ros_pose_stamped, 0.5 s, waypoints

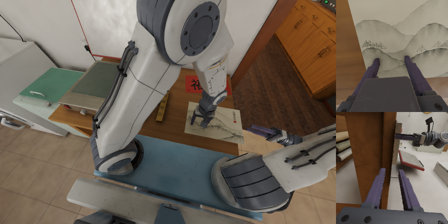R 567 -367 781, 16 99 0, 0 0 100, 30. L 524 -86 793, 0 0 -100, 0 -100 0, 56. Camera 227 15 1335, 52 12 -84, 22 -98 0
right_pose: {position: {x: 0.5669, y: -0.3669, z: 0.7806}, orientation: {x: 0.055, y: 0.704, z: 0.705, w: 0.056}}
right_gripper: {position: 0.0297}
left_pose: {position: {x: 0.5237, y: -0.0863, z: 0.7929}, orientation: {x: 1.000, y: 0.001, z: 0.000, w: 0.000}}
left_gripper: {position: 0.0561}

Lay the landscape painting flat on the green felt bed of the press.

right_pose: {position: {x: 0.5703, y: -0.3127, z: 0.8049}, orientation: {x: 0.002, y: 0.706, z: 0.708, w: 0.002}}
left_pose: {position: {x: 0.5232, y: -0.0863, z: 0.7898}, orientation: {x: 1.000, y: 0.001, z: -0.001, w: 0.000}}
left_gripper: {position: 0.0560}
